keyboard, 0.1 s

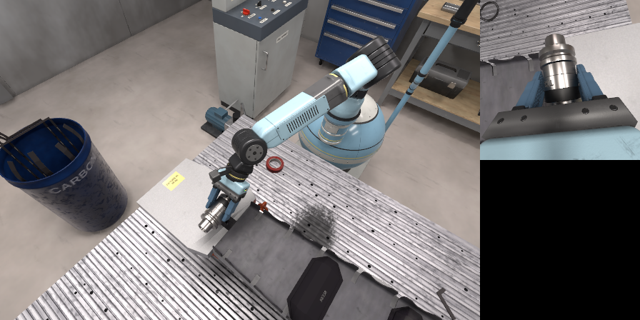R -64 738 340, -40 76 -50, -78 0 63, 56. Camera 836, 0 81 58, 100 0 0

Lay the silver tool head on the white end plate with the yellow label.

> a18 w15 x10
